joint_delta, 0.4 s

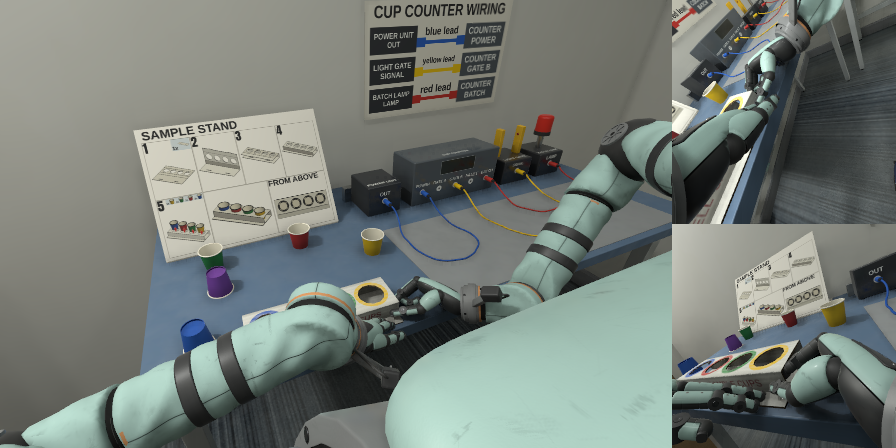R joints 81 54 -125 120 -42 -68 -131, 410 -52 17, 7 94 -33, 100 -4 8, 0, tips 12 34 103, 14 44 105, 6 38 53. L joints 47 45 -62 134 59 -85 71, 330 31 -3, -11 -5 -99, -69 72 4, 25, tips 46 -87 62, 22 -120 81, 4 -129 86. Torso joints 213. Base. Camera 53 185 444, 80 -31 -51, -38 -93 -4

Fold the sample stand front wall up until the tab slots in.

R507501497499497510501500t498522489i505475485m500500500 L508496495489522490504485t500500500i500500500m498513512
